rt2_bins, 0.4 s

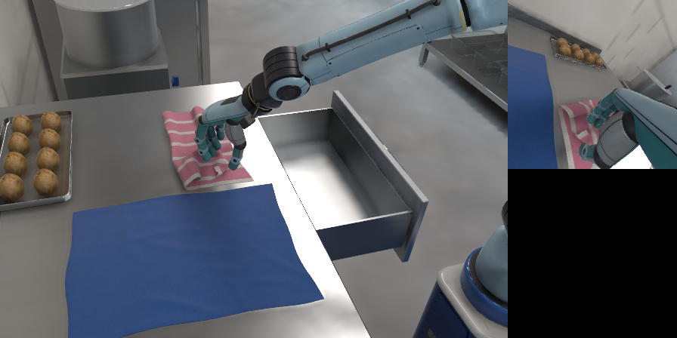R 555 586 892, 2 2 -100, 71 70 3, 41, tips 18 27 148, 25 85 149, 5 85 149, -15 86 145, -33 88 130. Camera -235 748 1509, 75 -22 -63, -27 -96 3

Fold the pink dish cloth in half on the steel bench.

0 127 128 117 128 128 127 163 128 128 128 128 128 128 128 128 128 128 128 128 128 128 128
